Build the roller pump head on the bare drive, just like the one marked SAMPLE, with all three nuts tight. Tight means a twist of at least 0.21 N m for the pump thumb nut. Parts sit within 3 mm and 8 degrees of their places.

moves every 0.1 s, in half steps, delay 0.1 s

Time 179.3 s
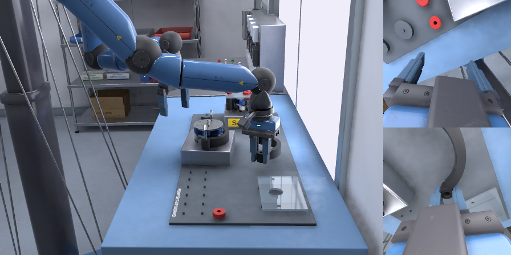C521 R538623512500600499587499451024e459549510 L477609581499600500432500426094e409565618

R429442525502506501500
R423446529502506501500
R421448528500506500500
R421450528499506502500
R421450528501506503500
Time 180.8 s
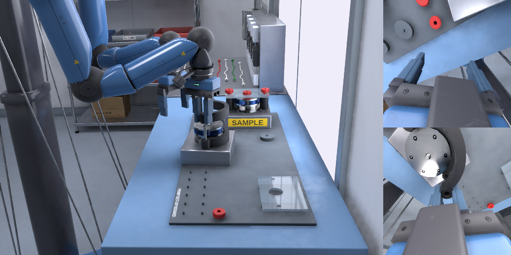C521 R501601526500600499582500443024e426563511 L477609581499600500432500426094e409565618

R498528499
R500534500
R500540500
R500540500
R500534500
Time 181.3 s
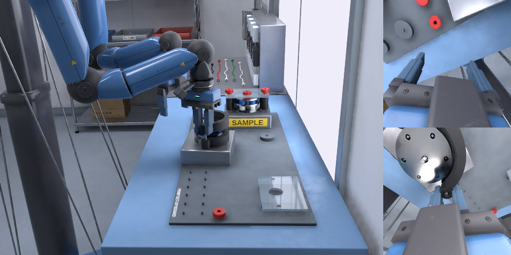C521 R501611525500600499583500444024e424564511 L477609581499600501432500426094e409565618

R500522500
R498510499
hold
hold
R500500500500500500515
R500500500500500500507
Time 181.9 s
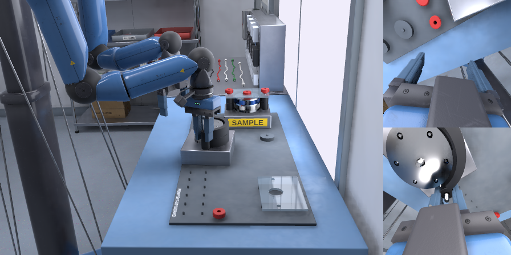C521 R501614525500600499583499444024e423564511 L477609581499600500432500426094e409565618

hold
hold
R500490500 L500492500498496499500
R500470500 L500482500496490494500
R502444496502506501500 L502468501494480490500
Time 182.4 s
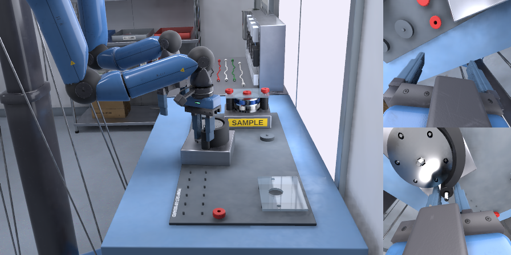C521 R501611525500600500583499444031e423564511 L477608581501600499435500424094e408565618

R507422490506518501500 L503454499491472487500
R518426478511536501500 L504452497491472487500
R529454463519560503500 L503460499492476489500
R535480452523574507500 L503476499495484493500
R539494448524578510500 L501490498
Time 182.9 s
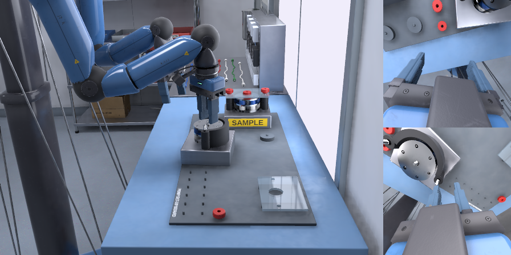C521 R507597517501599515545513412031e430562508 L478597580513599493454500411094e405565620

R539500448523578511500
R536500449523576516500
R534498450524576519500
R535498451525574521500
R537498451525574526500
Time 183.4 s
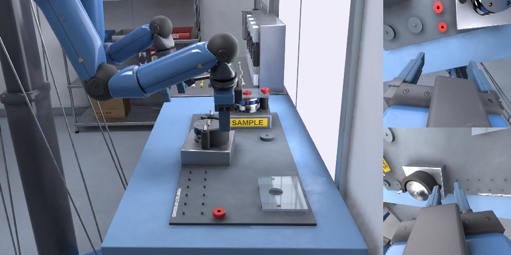C521 R517596504502594535479535408031e439559500 L478597580513599493454500411094e404565620

R537498451523572529500
R536500449524570532500
R537498447525570535500
R538496450526568537500 L500500500
R535498451527566540500
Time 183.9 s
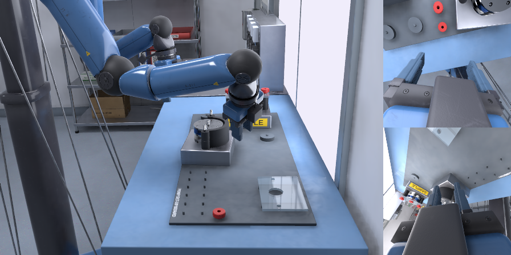C521 R527596491504583555418535454031e451552489 L478597580513599493454500411094e404565620

R536498449525564544500
R538498450524560545500
R532498458523550540500
R520502468516536530500
R512504481508520520500
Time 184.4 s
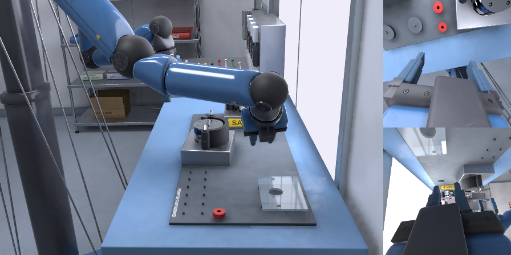C521 R536596479506571570400503505031e464537475 L478597580513599493454500411094e404565620

R505502494503508508500
hold
hold
hold
R500502500 L500504500
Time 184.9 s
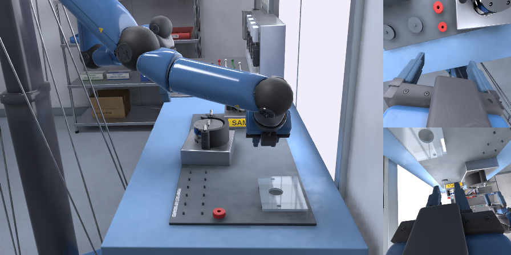C521 R537596478506570571400499509031e466535474 L478597580513599493454500411094e404565620

R500514500e497518501 L500514500e500514500
R500528500e496536503 L500528500e501532498
R499542502e497544501 L500542500e500542500
R500550500e503538499 L500550500e497542501
R500552500e504536497 L500552500e497540501
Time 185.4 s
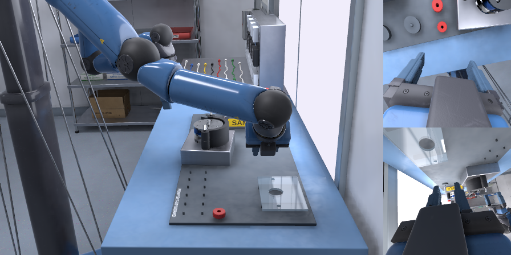C521 R537605478506570571400499509031e466543474 L478606580513599493454500411094e404573620

R500544500e501538498 L500544500e500540500
R500538500e497542501 L500538500e500540500
R498538499e497544501 L498538499e500540500
R498540499e500542500 L500540500e500540500
R500540500e500542500 L500540500e500540500
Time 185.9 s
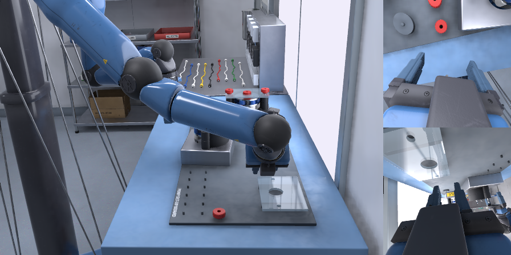C521 R536617478506570571400500509031e466554474 L478618580513599493454500411094e404584620

R502536501e499544502 L500536500e503542499
R500526500e496548503 L500526500e504542497
R500514500 L500512500
R500502500
hold
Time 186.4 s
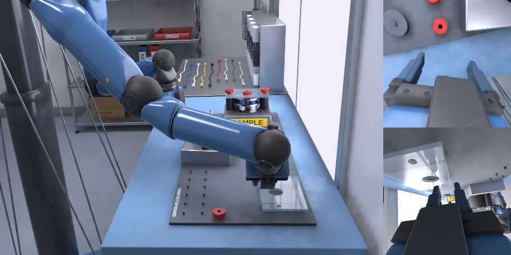C521 R537623478506570571400500509031e466562474 L478624580513599493454500411094e405592620

hold
hold
R501512498
R500522496
R502524496498500499500
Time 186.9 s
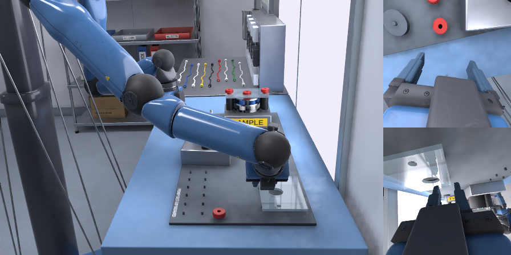C521 R537625478506570571400499509031e467560473 L478624580513599493454500411094e405592620

R501524498
R500514500
hold
hold
R499500502500500500481
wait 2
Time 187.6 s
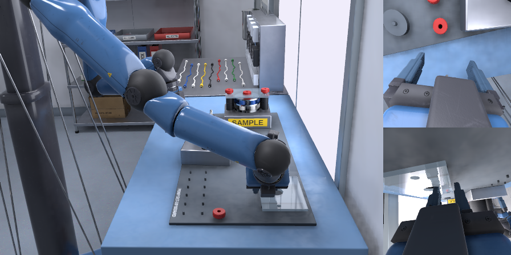C521 R537628478506571570400500509031e468559473 L478624580513599493454500411094e405592620

hold
hold
hold
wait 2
R498496499 L499496502
R498484499e501484498 L499486502e500486500
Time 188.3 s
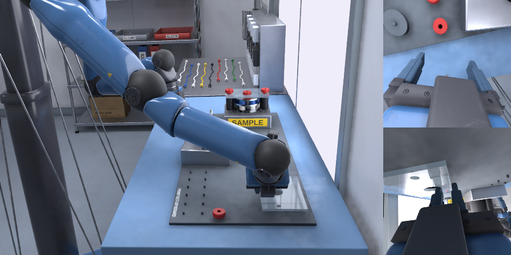C521 R537628478506571570400500509021e468559473 L478623580513599493454500411094e405592620

R500468500e504464497 L500470500e500468500
R500456500e500456500 L498458499e501458498
R497446501e495464502 L498448499e504458497
R498444499e494466504 L500446500e504458497
R500454500e498460499 L500454500e503458499
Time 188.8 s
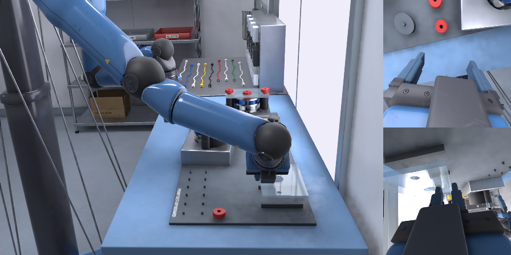C521 R537616478506571570400500509021e467549473 L478612580513599493454500411094e405581620

R500458500e501458498 L499460502e500460500
R500458500e500458500 L500460500e500460500
R500458500e500458500 L500458500e500458500
R500456500e500458500 L500458500e500458500
R500462500e504454497 L497464501e497458501
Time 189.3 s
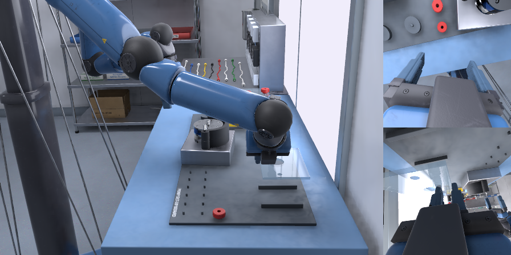C521 R537603478506571570400500509021e467538473 L478599580513599493454500411094e405570620

R499476502e507454495 L497476501e496464503
hold
R500498500
hold
hold
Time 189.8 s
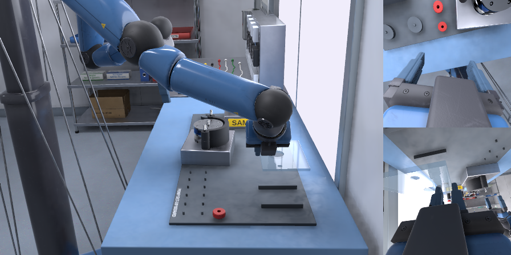C521 R537602478506571570400500509021e468532473 L478597580513599493454500411094e404565620

L500498500
R497498505 L503500499499496502460
R487496522 L512510499498482504460
R476496544501502498500 L522520500499466506460
R464494565 L534530499499448511460
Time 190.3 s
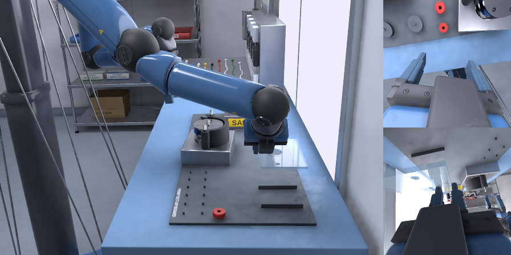C521 R534601482507571570400500509021e462541478 L481600580511599494466498406074e407566618

R456490576502502501500 L541538498498436513468
R450490587502504501500 L546544496498428513500
R448490592 L551548496501426512500
R449490595503504499500 L545564495502434510500
R451490596 L532578498503450508500
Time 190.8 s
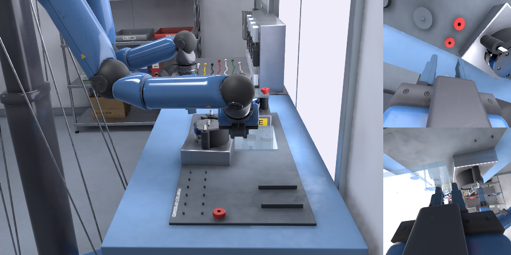C521 R520599509510571570401500513021e441558494 L494616578500600499535499406042e421566612

R449490595502504501500 L516570499503472504500
R448488592 L504552500500490500500
R447488594501504498500 L499528502
R449490595501504498500 L497508501
R448492592 L498500499
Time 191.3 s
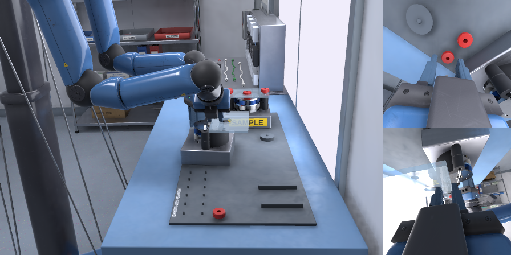C521 R507597532512571569401500517021e422564505 L496626578499600499542500409042e423565611

R450494587502504501500
R463504566
R478514540
R491514518
hold
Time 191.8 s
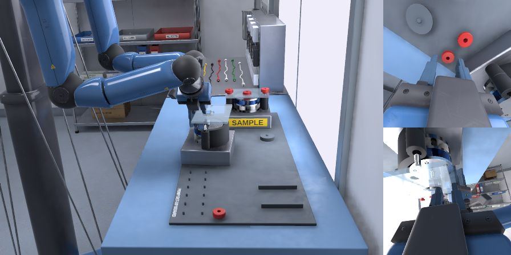C521 R499598548513571570402500518021e412566507 L496626578499600499542499409042e423565611

hold
hold
R499506502 L498510499
R498514504501502498500 L499520497
R499520502 L499526497
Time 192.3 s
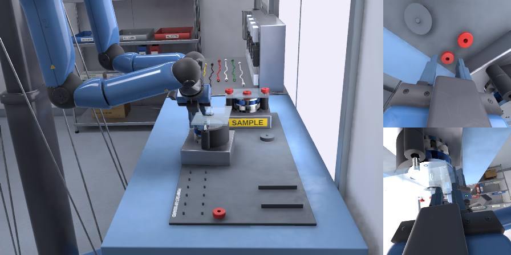C521 R499600548513570570402500519021e411566507 L496628578499600499542500409042e423565611

R500522500 L501524498
R500520500 L500514500
R498516499
R498510499
hold
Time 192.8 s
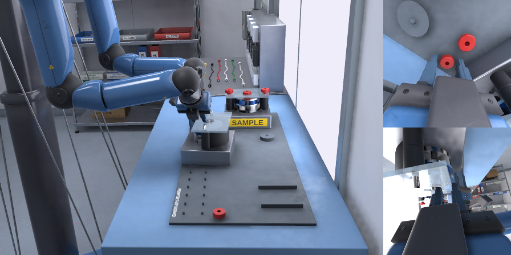C521 R499605548514570570402500519021e410566507 L496631578499600499542500409042e423565611

hold
hold
R500500500500500500515 L500500500500500500477
R500500500500500500505
hold
hold
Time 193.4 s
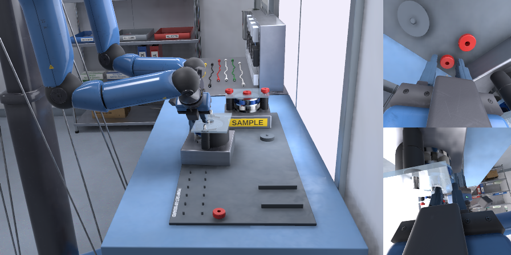C521 R498605548513570570402500519036e410566507 L495631578499600499542499409042e423565611

hold
hold
R503496499 L501498498
R500478500 L501484498
R498460495498498499516 L500462500
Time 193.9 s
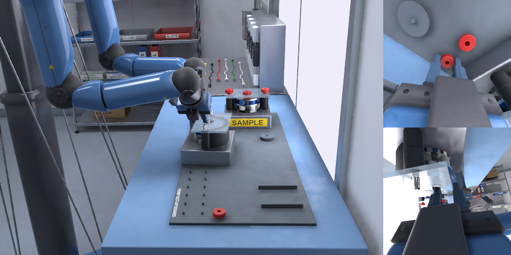C521 R499604548514570570402500519026e411566507 L496631578499600499542500409028e423565611

R501458467489488490500 L499436502
R506470434480474481500 L498418499500498500500
R508496411472464475500 L501408494502492501500
R510522398469458472500 L505408485502480501500
R511534392469454473500 L511426468501456503500
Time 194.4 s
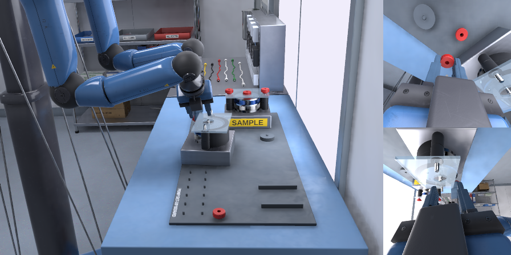C521 R500598533512579560402517497042e415565506 L496611577500600499546499411028e425565610

R511536392468452475500 L515452452499434502500
R511536392467450477500 L517474444500422500500
R511534392468448480500 L515488443500420500500
R509534391469448482500 L514496444500420500500
R507534390467448486500 L516498445500420500500
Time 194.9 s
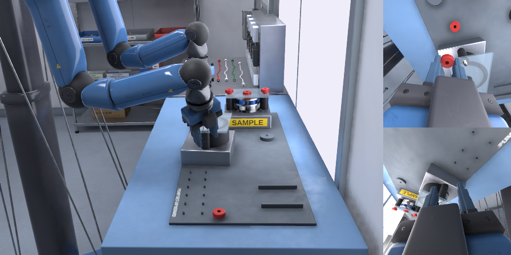C521 R502608503508592540420529447042e423564502 L500601563500600500591500458028e435563602

R509534391468446489500 L516498445498420499500
R511534392470444489500 L514498444498420499500
R509532391470444492500 L513498446500422500500
R509530391470444497500 L512498448500428500500
R511532392471446499500 L511498459498442499500
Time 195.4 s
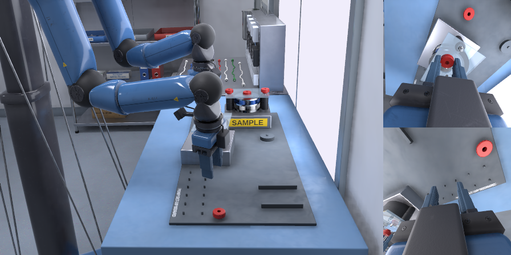C521 R505618470502599513466513407042e432562496 L505601547500600500593500537028e442559594

R509536400473450500500 L507500472498460499500
R505540436482466500500 L504500487500478500500
R501542471491484500500
R500526491 L499498502
R499508497498498499500
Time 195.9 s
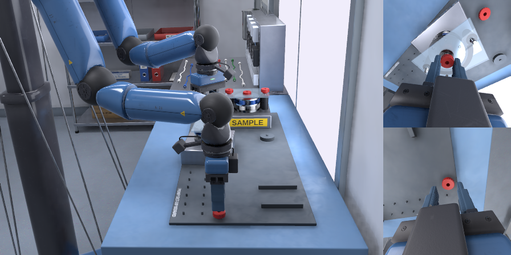C521 R506627455500600500491500400042e436559492 L506601543500600500584500555028e444558591

hold
hold
R502512501 L498508499
R501522503 L499516497
R499526502 L499518497
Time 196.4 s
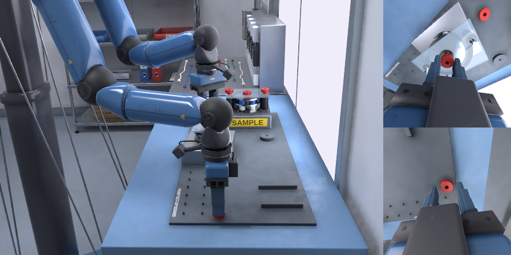C521 R506629455500600500492500400042e437559492 L506602543500600500584500554028e444558592

R500524500 L500516500
R500514500 L499510502
hold
hold
hold
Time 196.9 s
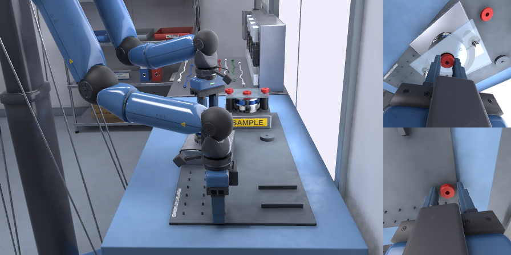C521 R506633455500600500492500400042e437559491 L506604543500600500584500554028e443558592

hold
L500500500
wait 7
R500500500500500500477 L498502499500550500500
L498504499500600500500
L497504501500616500500
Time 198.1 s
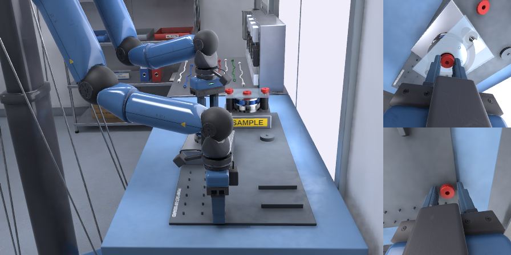C521 R506633455500600500492500400035e437559491 L506604543500600500598500520028e443558592

L497504501500618500500
L497504501500618500500
L499504502500618500500
L499504502500618500500
L499504502500618500500
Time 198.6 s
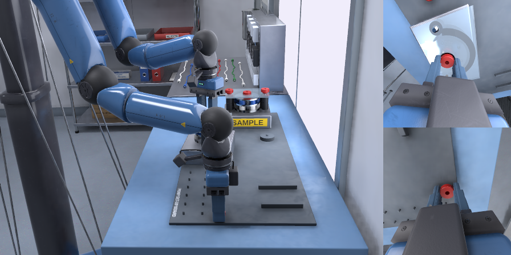C521 R506633455500600500492500400028e437559491 L504604543500600500562500421028e443558592

L499504502500618500500
L499504502500618500500
L500504500500618500500
L500504500500620500514
L500504500500618500503
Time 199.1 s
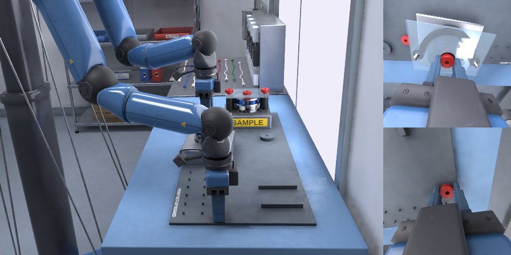C521 R506633455500600500492500400028e437559491 L504605544500600500456500410028e443558592

L500504500500610500500
L500504500500570500500
hold
L500500500500504500500
hold
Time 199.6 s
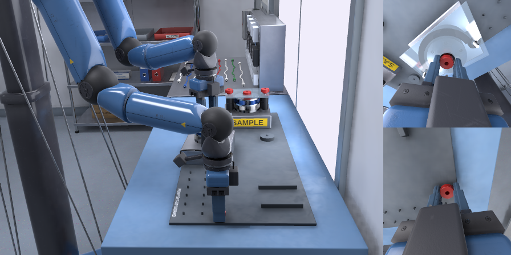C521 R507633455500600500491500400028e437559491 L504605544499600500416500445031e442558593

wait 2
R499480502500496500500 L496498513
R498462504500492500500 L491496522
R496466509500484500500 L485498517
R496480513500478500500 L486500502
R498486513500476500500 L508500470
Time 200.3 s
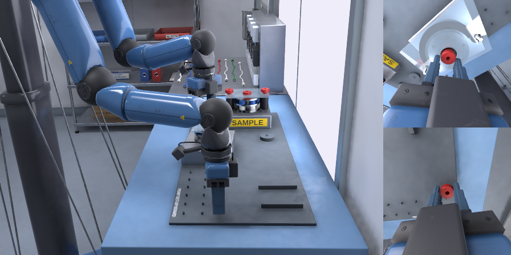C521 R506628456500600500501500400028e435560493 L502605547500600500416500445032e440560595

R499488511500474500500 L529500445
R497490510501474503500 L532500458
R498490508502474501500 L519500489
R497488510500474500500 L489500530
R495488515500474500500 L468498556
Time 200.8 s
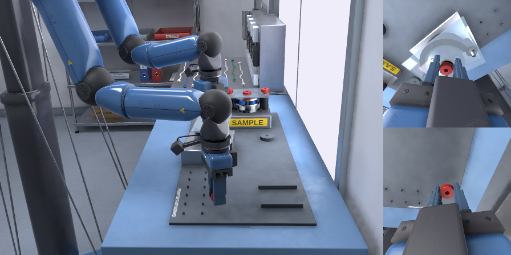C521 R506624459500600500525500403028e434561494 L507605541499600500416499445032e444557591

R496486518500474500500 L467500544
R498486517498474499500 L480500508
R498490513498474499500 L510500467
R498492508500474500500 L533500443
R497494505502474501500 L533500456
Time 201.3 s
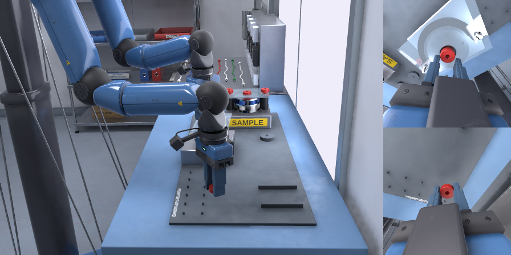C521 R505621464500600499549499413028e432561496 L504605544500600500417500445032e444557591

R496492507502474501500 L519498489
R496488513500472500500 L490498533
R496486518500472500500 L466498559
R496486518500474500500 L466500546
R497488519500474500500 L479500510
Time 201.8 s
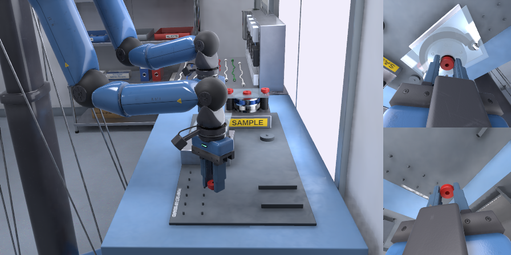C521 R504619465500600500569500428028e431562497 L503605547499600500416499445031e440560595

R498490513500474500500 L510500467
R498492508500474500500 L532500440
R499494506500474500500 L532500453
R498492508500472500500 L518500491
R494488513500474500500 L489498532
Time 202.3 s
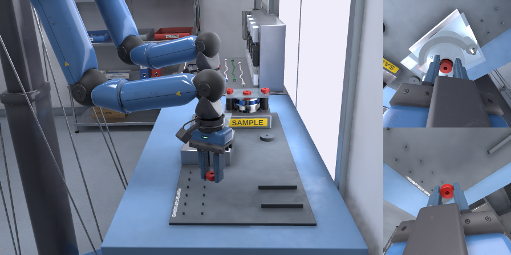C521 R504616469500600499585500448028e429563499 L508605540499600501416500445031e446556590

R494486517500474500500 L465498557
R496486518500474500500 L465498545
R496488518500474500500 L479500510
R498490513500474500500 L512502466
R500492509500472500500 L535502442
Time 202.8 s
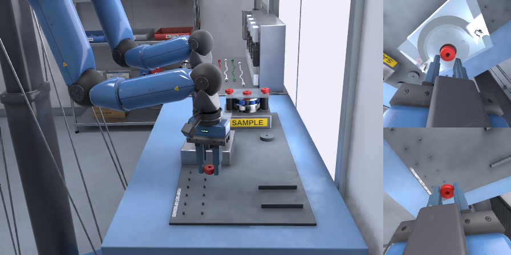C521 R503612474500600499596499471028e428563500 L502605548500600500417500445032e441559594

R499494506502472501500 L534500454
R498492508502474501500 L518500491
R496488512500474500500 L488498534
R494486517500474500500 L465496558
R495484520500474500500 L465496545
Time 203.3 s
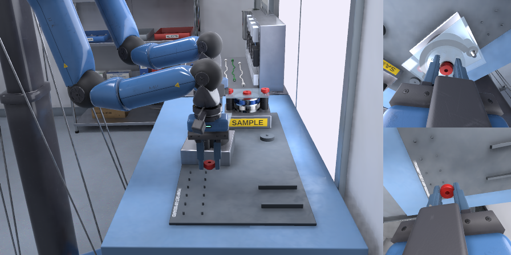C521 R503611475500600500600500496028e427563501 L505606544499600500416500445032e442559594

R496486518498474499500 L480498508
R498490513500474500500 L511500465
R500492509502474501500 L534502441
R500494504502474501500 L534500454
R497492505500472500500 L518498491
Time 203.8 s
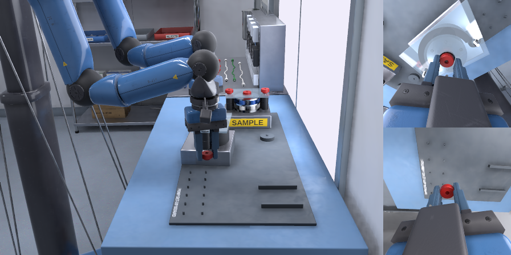C521 R502607481500600500598500522028e426564502 L506605541499600500417500445031e445556590

R495488511500472500500 L489498532
R494486517500474500500 L465498558
R495486520500474500500 L465500545
R497488519498474499500 L480502508
R500492513500474500500 L511502465
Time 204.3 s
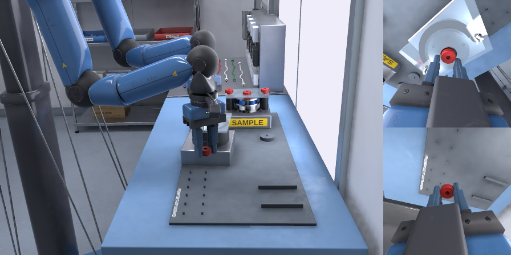C521 R501604484500600499588500548028e426564503 L501605548500600500416500445032e440560595

R499494506502474501500 L534502441
R500492504502474501500 L532500453
R496490507500476500500 L519498489
R495488511501476498500 L490498533
R494486517501474498500 L465498558
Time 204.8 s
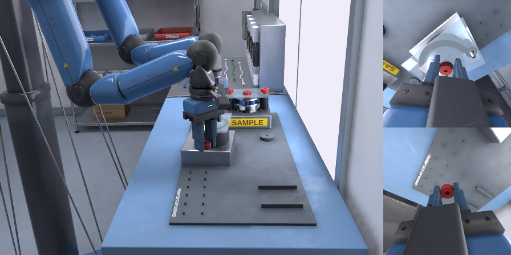C521 R501602486500600500573499568028e425564503 L507606542499600500416499445032e444557591

R494484522498470499500 L465498545
R497486521497468501500 L480500508
R500494509500480500500 L511500465
R504500497502494501500 L534502441
L534500454
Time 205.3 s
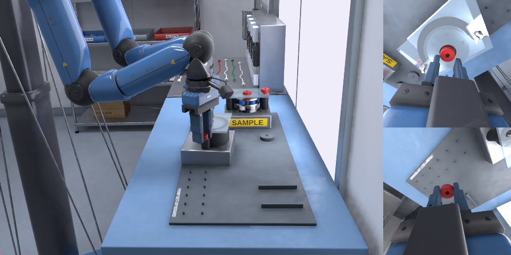C521 R500599491501600499558500582028e425564504 L504605545500600500417500445032e444557591

L519498489
L489498532
L465498557
L465498545
L480500508
